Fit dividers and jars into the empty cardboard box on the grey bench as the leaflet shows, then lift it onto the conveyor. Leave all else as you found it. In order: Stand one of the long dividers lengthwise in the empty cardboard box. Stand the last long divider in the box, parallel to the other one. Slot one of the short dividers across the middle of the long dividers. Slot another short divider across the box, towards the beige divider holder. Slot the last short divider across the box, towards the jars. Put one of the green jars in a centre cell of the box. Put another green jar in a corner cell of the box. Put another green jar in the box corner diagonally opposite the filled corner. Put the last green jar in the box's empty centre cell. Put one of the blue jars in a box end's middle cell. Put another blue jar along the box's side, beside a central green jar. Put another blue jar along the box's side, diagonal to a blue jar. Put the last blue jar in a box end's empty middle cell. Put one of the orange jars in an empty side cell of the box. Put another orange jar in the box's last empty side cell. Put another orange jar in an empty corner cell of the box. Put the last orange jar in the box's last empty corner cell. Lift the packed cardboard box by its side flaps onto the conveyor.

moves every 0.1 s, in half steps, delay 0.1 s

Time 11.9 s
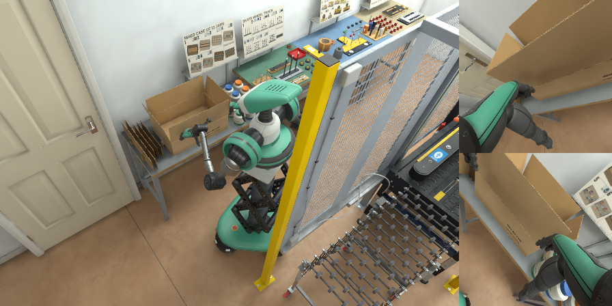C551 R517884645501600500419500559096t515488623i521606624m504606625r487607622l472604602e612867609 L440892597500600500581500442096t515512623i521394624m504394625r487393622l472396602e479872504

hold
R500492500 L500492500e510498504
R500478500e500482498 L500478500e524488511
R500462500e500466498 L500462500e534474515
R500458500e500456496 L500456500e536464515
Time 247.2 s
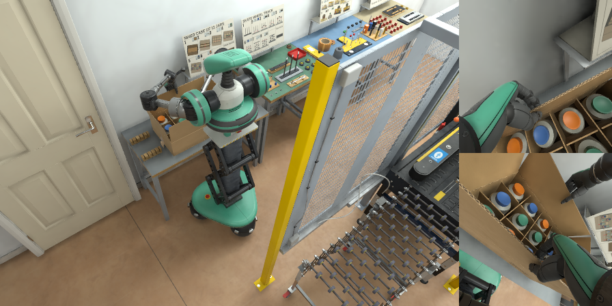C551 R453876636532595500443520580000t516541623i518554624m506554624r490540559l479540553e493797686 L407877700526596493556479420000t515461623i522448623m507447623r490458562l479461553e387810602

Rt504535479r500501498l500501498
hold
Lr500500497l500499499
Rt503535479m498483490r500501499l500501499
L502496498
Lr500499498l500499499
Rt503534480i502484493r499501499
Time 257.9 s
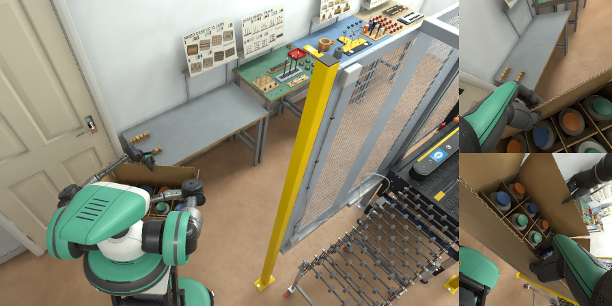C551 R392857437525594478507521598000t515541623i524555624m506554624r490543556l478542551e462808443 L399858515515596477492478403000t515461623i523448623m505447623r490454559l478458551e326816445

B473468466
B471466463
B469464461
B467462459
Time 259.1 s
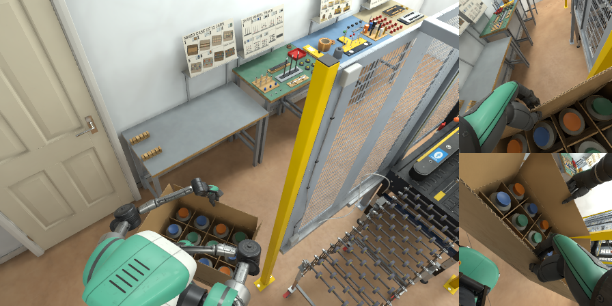C551 R453857385515594471542521588000t515541623i524555624m506554624r490543556l478542551e520808364 L487858455506596473457478412000t515461623i523448623m505447623r490454559l478458551e393816416

B462456452
B462456453
B463457453
B464458454
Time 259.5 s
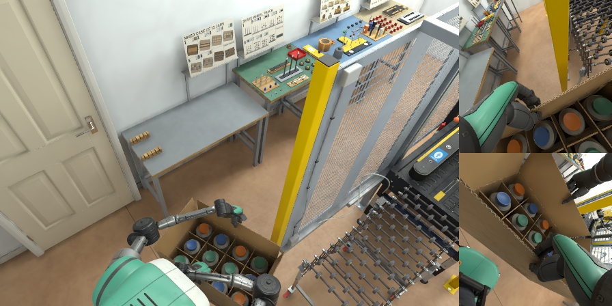C551 R470857360511595469554521582000t516541623i524555624m506554624r490543556l478542551e533808331 L513858425502596473445478419000t515461623i524448623m505447624r490454559l478458551e415816399

B465459455
B466460457
B467462459
B469464461
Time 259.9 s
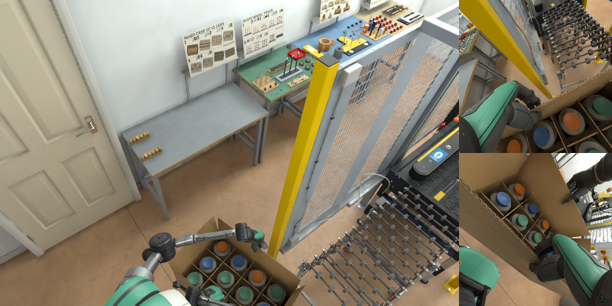C551 R483857333506595468565521573000t516541623i524555624m506554624r490543556l478542551e541808299 L535858391498596473435478427000t515461623i524448623m505447624r490454559l478458551e433816381

B470465463
B472467465
B474470467
B477472470
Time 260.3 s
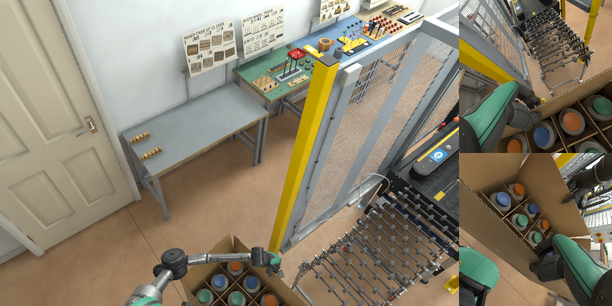C551 R489857314503595468571521567000t516541623i524555624m506554624r490543556l478542551e545808272 L547858368496596473428478434000t515461623i524448623m505447624r490454559l478458551e445816365

B479474473
B481478476
B484481479
B487483482
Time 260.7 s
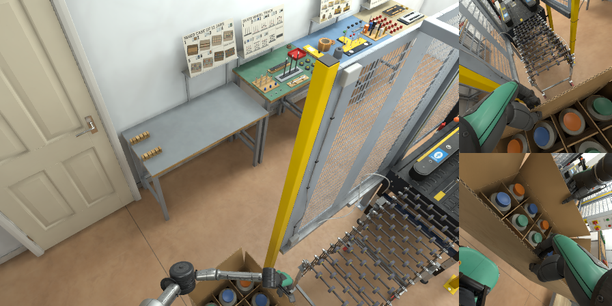C551 R493857299501595467576520562000t516541623i524555624m506554624r490543556l478542551e545808253 L554858348494596473424478439000t515461623i524448623m505447624r490454559l478458551e453816353

B489486486
B491490489
B494493492
Lt508462477i496512494 B497496496
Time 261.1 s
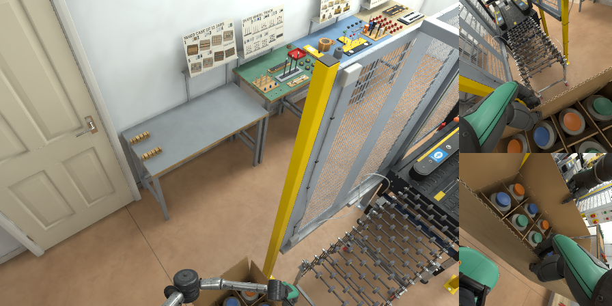C551 R495857292500595467578520559000t516541623i524555624m506554624r490543556l478542551e545808244 L558858338493596473422478442000t515461623i524448623m505447624r490454559l478458551e457816347

hold
hold
R498490502500500500500 L498490502500500500500
L498490498 B501499500
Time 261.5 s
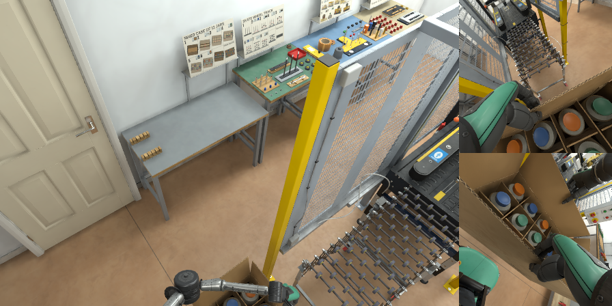C551 R495857292500595467578520559000t515541623i524555624m506554624r490543556l478542551e545808243 L557858339493596473421478442000t515461623i522448623m505447624r490454559l478458551e457816347

B504499501
Li499511495 B507498501
B511497501
B514496502
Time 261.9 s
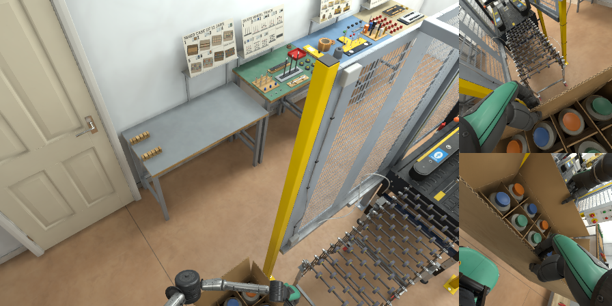C551 R498857293500595468578520560000t515541623i524555624m506554624r490543556l478542551e548808244 L560857340493596473421478442000t515461623i523448623m505447624r490454559l478458551e459816348

B517495503
B519494503
Li497512494 B522493503
B525492503
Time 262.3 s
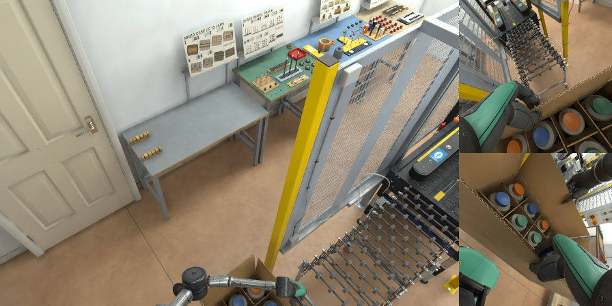C551 R505857296501595467577520560000t515541623i524555624m506554624r490543556l478542551e556808248 L567858343493596473422478442000t515461623i523448623m505447624r490454559l478458551e466816351

R498492498 B527491504
B530491504
B532491505
B535490505
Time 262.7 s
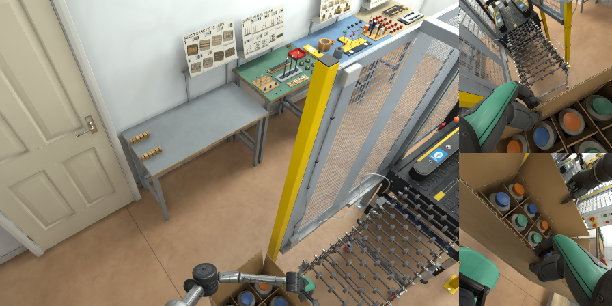C551 R516857301501595468577520561000t515541623i524555624m506554624r490543556l478542551e568808253 L578858349493596473423478441000t515461623i522448623m505447624r490454559l478458551e477816355

B536489505
B538488505
B539488506
B541487506
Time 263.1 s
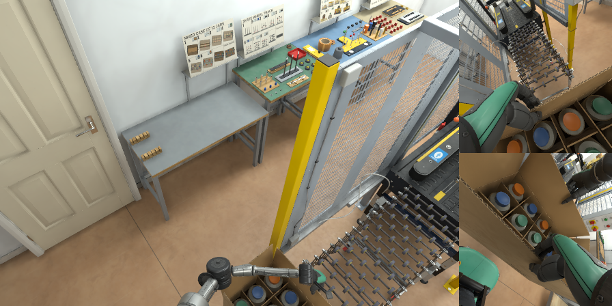C551 R533857308501595467575520562000t515541623i524555624m506554624r490543556l478542551e583808261 L593858357494596473424478439000t515461623i522448623m505447624r490454559l478458551e490816361

Rt501533481i497486494m498481487 B543487506
B544487506
B544487507
B545486507
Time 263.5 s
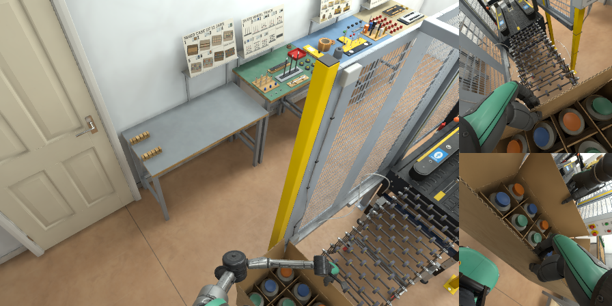C551 R548857315502595467574520564000t516541623i525555624m506554624r490543556l478542551e600808269 L607858365494596473425478438000t515461623i522448623m505447624r490454559l478458551e506816368

B545486506
B545486506
B545486507
B545486507
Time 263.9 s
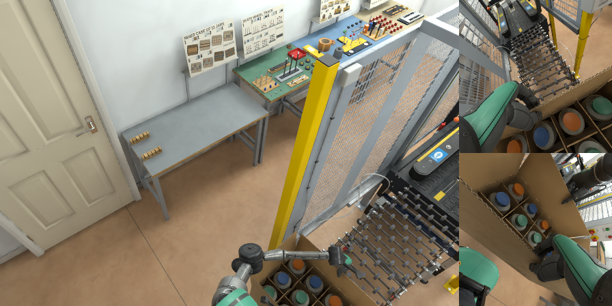C551 R565857323503595468573520565000t516541623i525555624m506554624r490543556l478542551e619808278 L623858374495596473426478437000t515461623i522448623m505447624r490454559l478458551e522816375

B545487506
B544487506
B543487506
B541487506
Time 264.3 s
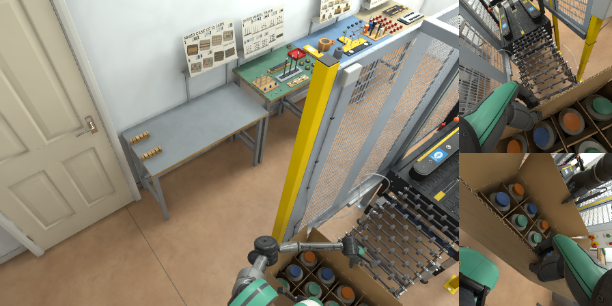C551 R581857332503595468572520566000t516541623i525555624m506554624r490543556l478542551e636808288 L639858384495596472427478435000t515461623i522448623m505447624r490454559l478458551e538816383

B541488506
B539488506
B537489505
B535489505
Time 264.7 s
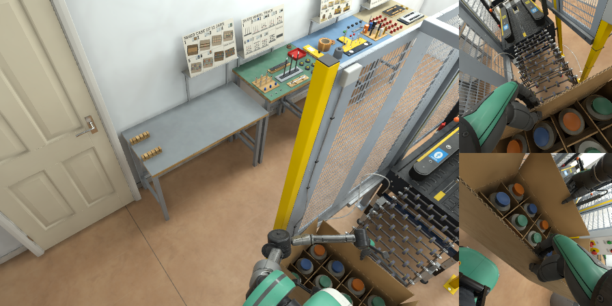C551 R596857339504595468571520567000t516541623i525555624m506554624r490543556l478542551e651808297 L653858393496596472428478434000t515461623i522448623m505447624r490454559l478458551e552816390

B533490505
B531490505
B529491504
B526492503
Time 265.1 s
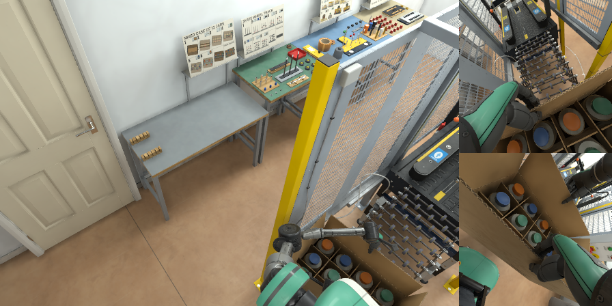C551 R608857346504595468570520568000t516541623i525555624m506554624r490543556l478542551e664808304 L664858400496596472429478433000t515461623i522448623m505447624r490454559l478458551e563816396

Lt507462477i498511495 B523493503
B520494503
B518495503
B515495502
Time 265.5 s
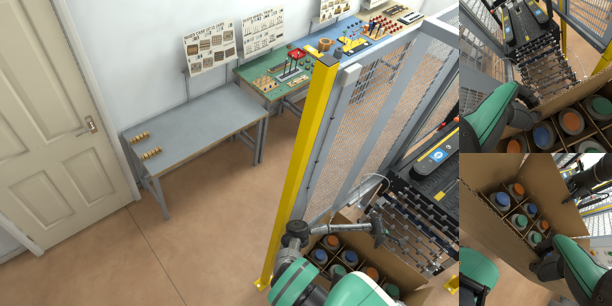C551 R616857350504595468570520569000t516541623i525555624m506554624r490543556l478542551e672808309 L671858405496596472430478433000t515461623i522448623m505447624r490454559l478458551e570816400

B512496502
B509497501
B506499501
Rt501533481i495485493
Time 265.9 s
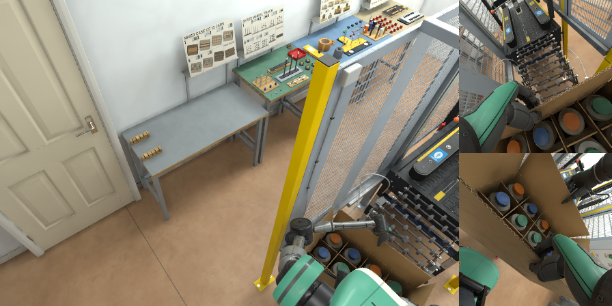C551 R619857352504595468569520569000t516541623i525555624m506554624r490543556l478542551e675808311 L675858407496596472430478432000t515461623i522448623m505447624r490454559l478458551e574816402

hold
hold
hold
hold
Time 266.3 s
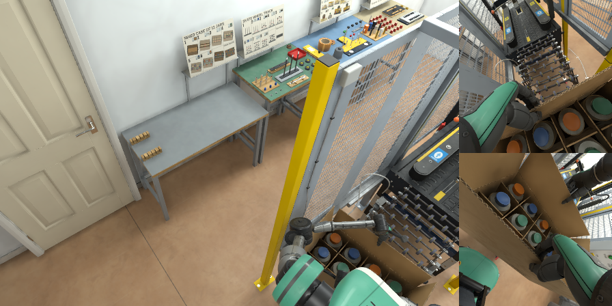C551 R619857352505595468569520569000t516541623i523555624m506554624r490543556l478542551e675808311 L674858407496596472430478432000t515461623i522448623m505447624r490454559l478458551e573816402

hold
hold
hold
hold
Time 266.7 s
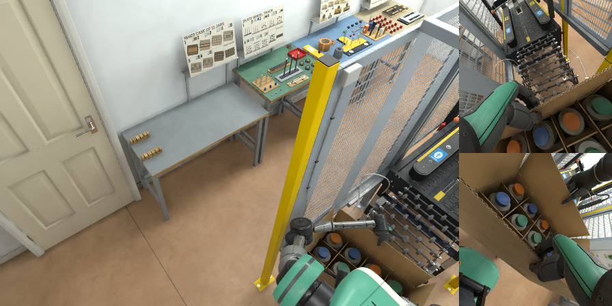C551 R619857352505595468569520569000t516541623i523555624m506554624r490543556l478542551e675808311 L674858407496596472430478432000t515461623i522448623m505447624r490454559l478458551e573816402

R510490492500494500500e516480494 L498488504500494500500
R526490487500488500500e534458487 L502490510500486500500
R544490485500482500500e549434479 L507490522502480500500
R556490489500478500500e551438467 L513490528502476500500
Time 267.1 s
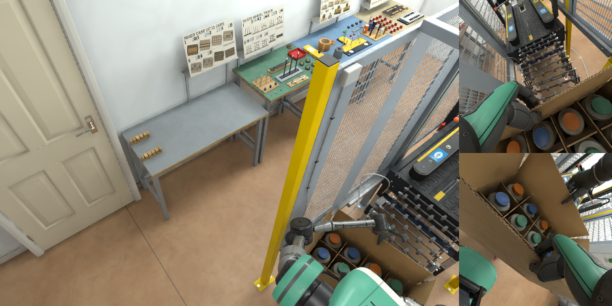C551 R624857351507595468563520575000t516541623i523555624m506554624r490543556l478542551e681800309 L675858410498596472435477427000t515461623i522448624m505447624r490454559l478458551e575815401

R570490498500476500500e553452449 L517488538502474498500
R578490502498474502500e554460435 L519490544500472498500
R588490506500470502500e552460423 L519490550502468500500
R594490512500468500500e546474417 L519488554502466500500
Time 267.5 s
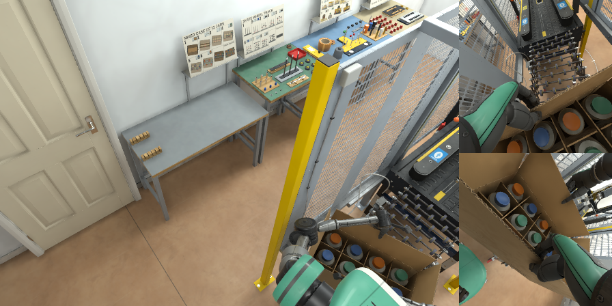C551 R641857352513595470548521586000t516541623i523555624m506554624r490543556l478542551e693792296 L679858419503596471450477416000t515461623i522448624m505447624r490454559l478458551e580813400

R600490517500466500500e538480415 L519488556502464500500
R604490521500466500500e532480417 L517490558502464500500
R607490523502464500500e524478423 L515488556502462498500
R609490527502464500500e518474434 L513486554504460498500
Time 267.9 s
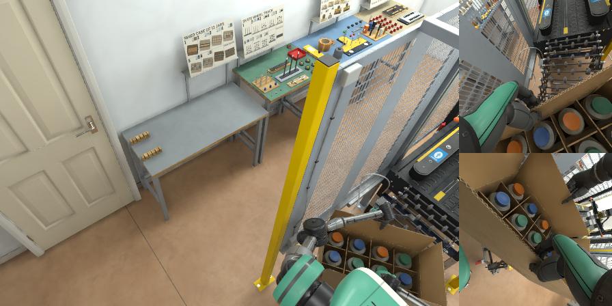C551 R663857356520594474525521595000t516541623i523555624m506554624r490543556l478542551e699788279 L684858432510596473472476407000t515461623i522448624m505447624r490454559l478458551e588809397

R609490531502462500500e511478448 L509488550504460500500
R605488535500462500500e507486464 L503490546502460500500
R601488537500462500500e502490484 L495490540502460500500
R593488536502464500500e500488498 L491486534502460500500
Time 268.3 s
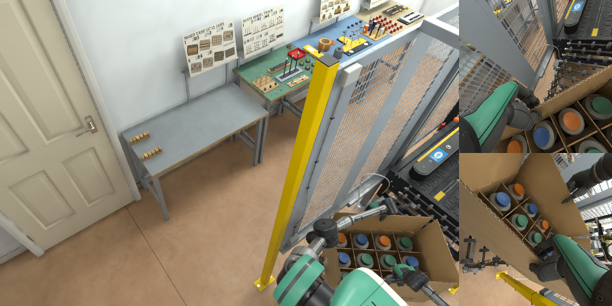C551 R689857365527594481495521598000t516541623i523555624m506554624r490543556l478542551e701785271 L685858443518596477502477403000t515461623i522448624m505447624r490454559l478458551e597803393

R583490536502464500500e500492506 L483490528504462500500
R573492534502464498500e498500518 L477492519504462500500
R561498530500466498500e497506522 L466500511502464502500
R549496527500468500500e495508524 L462496503502466500500
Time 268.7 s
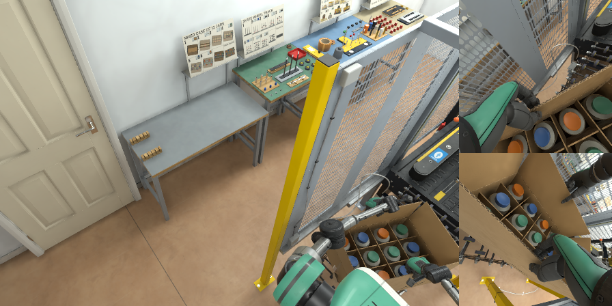C551 R703858372531594488473521594000t516541623i523555624m506554624r490543556l478542551e700785273 L682859447523596483524477406000t515461623i522448624m505447624r490454559l478458551e600801392

R535502525502470500500e495514526 L454504495500468502500
R525500523502472500500e493514524 L454500491500470502500
R517500520500474500500e493512532 L454502491500472502500
R513498520500476498500e491512530 L458500491502476500500
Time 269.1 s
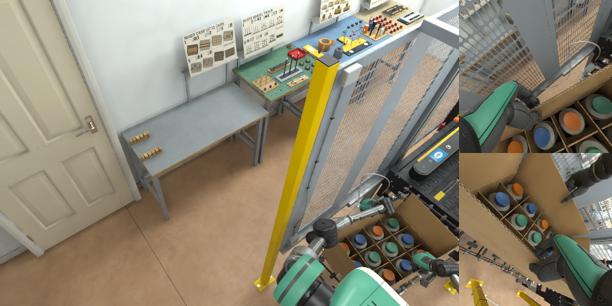C551 R711860377532595495454520586000t515541623i523554624m506554624r490543556l478542551e699788279 L674861446526596488544477413000t515461623i522448624m505447624r490454559l478458551e594806395

R509498520500480498500e491512532 L462500491500478500500
R508492516500484500500e493506530 L468492495500482502500
R502490510e495502520 L478492495500488502500
Re498500506
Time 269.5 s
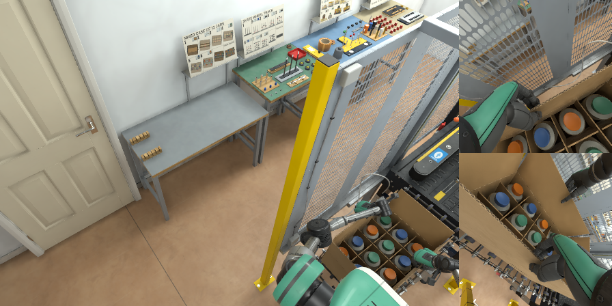C551 R713862381532595499444520580000t516541623i523555624m506554624r490543556l478542551e698791284 L669863446527596491554477419000t515461623i522448624m505447624r490454559l478458551e590810397

R494486496500500498500
R494488494
R494492494 L494492496
R494502496 L494502496
